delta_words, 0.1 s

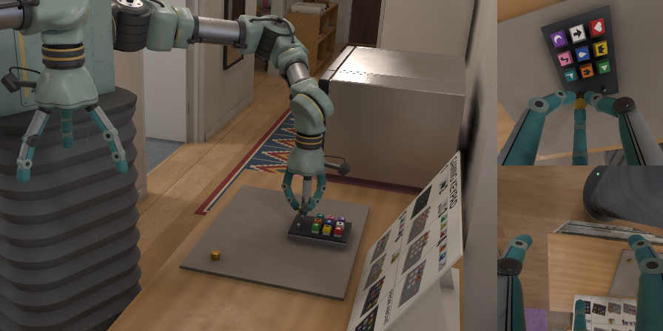R -263 371 893, 0 100 0, 65 0 76, 142, tips 0 -82 147, 71 41 147, -71 41 147. L 149 626 1272, 0 100 0, -2 0 -100, 16, tips 0 15 146, 13 -8 146, -15 -9 146. Base. Camera 690, 1 38 92, 100 -4 0

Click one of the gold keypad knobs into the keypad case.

R right 0 L left 1 down 2 near 1 close 15t500496498i495503498m505503498 B500500500
